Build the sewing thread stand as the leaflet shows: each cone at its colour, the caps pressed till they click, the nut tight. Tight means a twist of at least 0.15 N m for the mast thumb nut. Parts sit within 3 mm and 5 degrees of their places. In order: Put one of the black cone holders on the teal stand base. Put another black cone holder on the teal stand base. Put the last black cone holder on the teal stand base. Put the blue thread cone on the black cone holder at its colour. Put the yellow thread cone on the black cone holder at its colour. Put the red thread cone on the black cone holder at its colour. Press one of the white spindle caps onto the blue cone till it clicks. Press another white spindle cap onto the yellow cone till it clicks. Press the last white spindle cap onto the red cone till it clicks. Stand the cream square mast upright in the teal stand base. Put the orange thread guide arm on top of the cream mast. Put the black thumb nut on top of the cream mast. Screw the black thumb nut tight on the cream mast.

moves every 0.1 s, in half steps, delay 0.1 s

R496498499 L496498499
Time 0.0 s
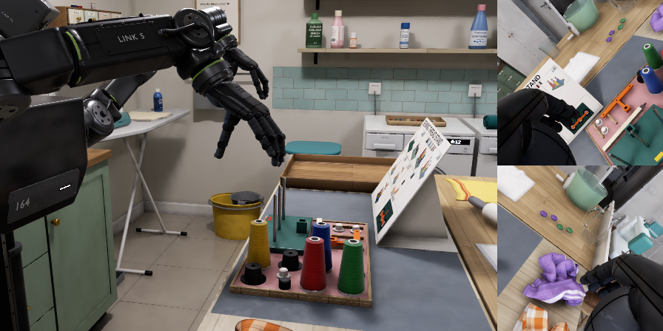C515 R498542439500600500594500466080t513490603i518589604m503589605r489590602l476588586e418510398 L495532560500600500406500534081t513510603i518411604m503410605r489410602l476412586e418517610

B501503503
B505512510
B509524520
B512535529
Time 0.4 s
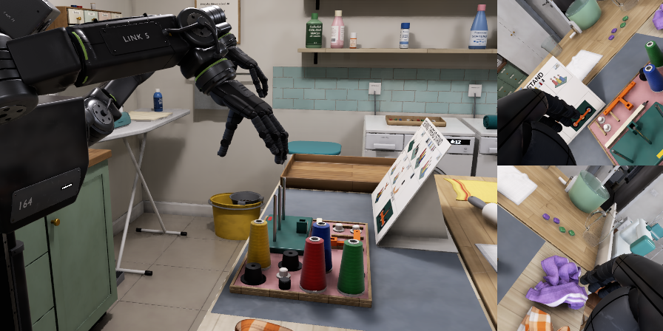C515 R501542442500600500595500468080t513490603i518589604m503589605r489590602l476588586e421510400 L495531564500600501405500532081t513510603i518411604m503410605r489410602l476412586e418517612

B515545536
B518552542
R497498503 B519556546
B519557547
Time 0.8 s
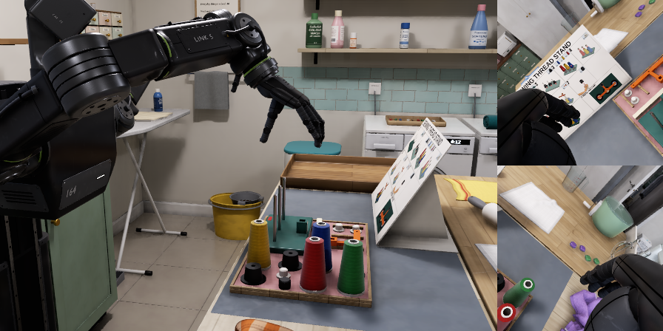C515 R520542476500600500598500479080t513490603i518589604m503589605r489590602l476588586e443510422 L501532597500600500402500521081t513510603i518411604m503410605r489410602l476412586e418517632

B519555545
B518551542
B515544537
B512535529
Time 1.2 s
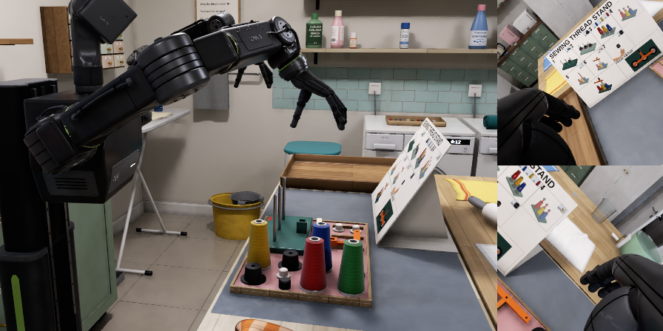C515 R537542517500600499600500492080t513490603i518589604m503589605r489590602l476588586e467510452 L502532633500600500400500508081t513510603i518411604m503410605r489410602l476412586e414517657

B508524520
B504512510
hold
hold
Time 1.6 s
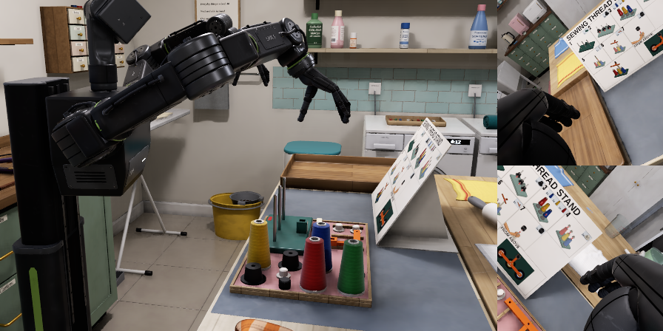C515 R541542532500600499600500497080t513490603i518589604m503589605r489590602l476588586e477510467 L500532647500600500400500503081t513510603i518411604m503410605r489410602l476412586e411517669

L499498496
hold
hold
hold
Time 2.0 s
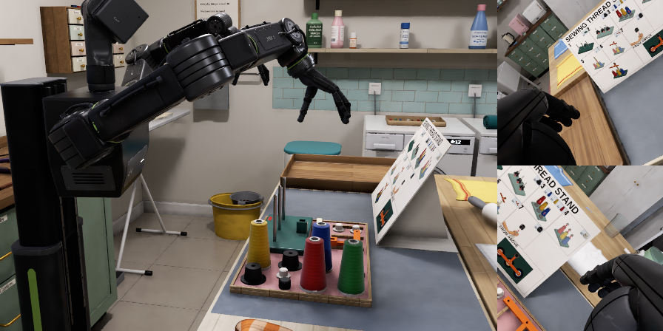C515 R541542531500600500600500497080t513490603i518589604m503589605r489590602l476588586e477510468 L500532646500600500400500503081t513510603i518411604m503410605r489410602l476412586e411517669

hold
hold
hold
hold
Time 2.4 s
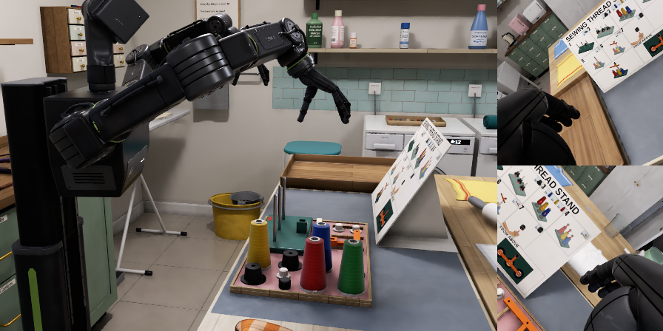C515 R541542531500600500600500497080t513490603i518589604m503589605r489590602l476588586e477510468 L500532646500600500400500503081t513510603i518411604m503410605r489410602l476412586e411517669

hold
hold
Rr500497501
Ri501500500m501500500r500480500l501490505
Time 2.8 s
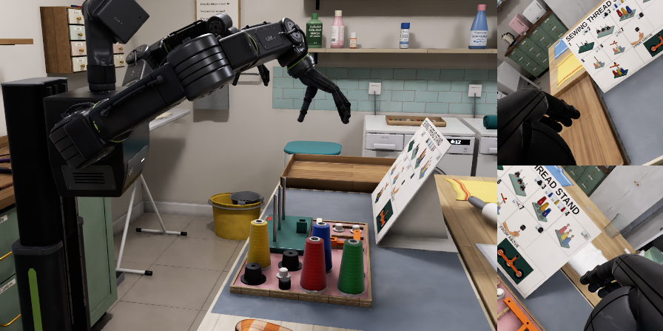C515 R541542531500600500600500497080t513490603i518589604m503589605r489590602l476588586e477510468 L500532646500600500400500503081t513510603i518411604m503410605r489410602l476412586e411517669

Ri502500500r501451484l504464503
Rm502500500r502450462l506447484
Rr502469458l504459461
Rl502483464
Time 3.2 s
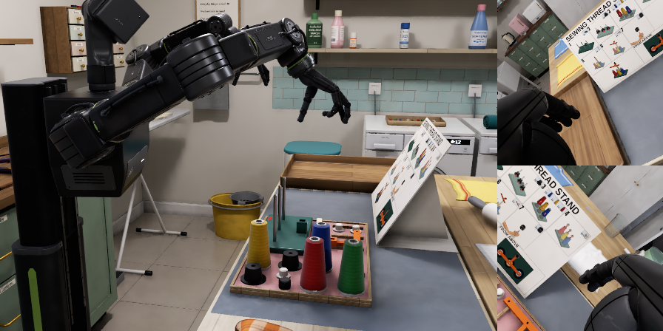C515 R541542531500600500600500497080t513490603i520589604m505589605r491536576l481539580e477510468 L500532646500600500400500503081t513510603i518411604m503410605r489410602l476412586e411517669

Rl500500480
Rr500500495l501500495
R493504492502498500500t500501500i500499500m500499500r500501496l500500498
R484518480504492499500e484496470
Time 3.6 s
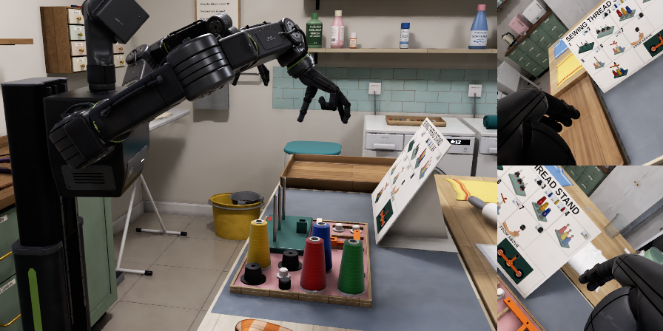C515 R541542531500600500600500497080t513489603i520589604m505589605r492533557l482532551e477510468 L500532646500600500400500503081t513510603i518411604m503410605r489410602l476412586e411517669

R469538465508486500500t500503501i500497501m500496500e467492444
R455560445512480501500e453498416
R443576432514474501500t500505501i500495501m500497500e449522397
R438586427516472503500t500507502i500497501e448548389
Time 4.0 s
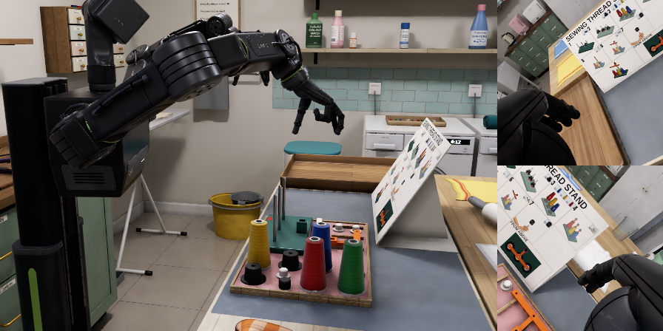C515 R536550525500600505600500506080t513492604i520586605m505586605r492534555l482532551e472510459 L500532646500600500400500503081t513510603i518411604m503410605r489410602l476412586e411517669

R438590427518470504500t500501500i501500500e446568390
R438590429518470504500t500503500i500497500m500499500e440576397
R440590430517470506500t500512501i500494501m500493500r500500499l501501498
R440590430515470505500t500501499i500499499m500497500r500500501l501500500
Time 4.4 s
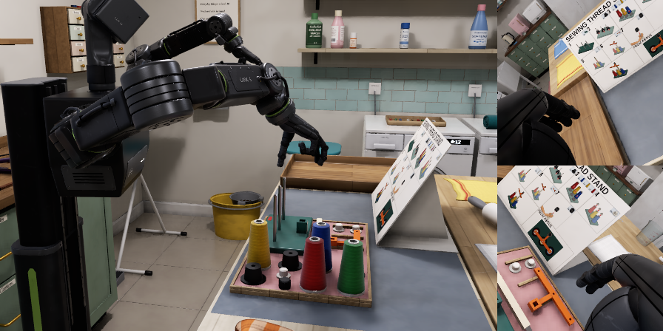C515 R525565513497599514597499523072t513498605i520582606m505584605r492534555l482532550e463519440 L500532646500600500400500503081t513510603i518411604m503410605r489410602l476412586e411517669

R440590428515470507500t500501499i500498499m500495500r500500501
R440590428515470507500t500499499i500498499m500495500
R440588428515470507500t500504500i500495500
R440588428515470507500t500505500i500494500m500495500
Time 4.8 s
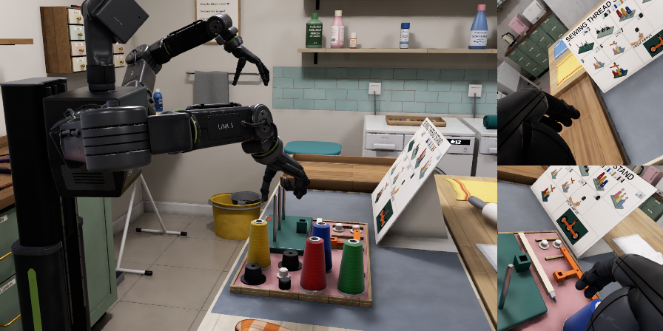C515 R515581502490597522591500541063t513502605i520578605m505577605r492534556l483532550e450533427 L500532646500600500400500503081t513510603i518411604m503410605r489410602l476412586e411517669

R440588430514472509500t500508500r500500499l500500499
R441590432514472509500t500499500i500499500m500499500
R448586440512474509500t500503500i500496500m500496500
R462576457509480506500t500510499i500494500m500494499r500500499
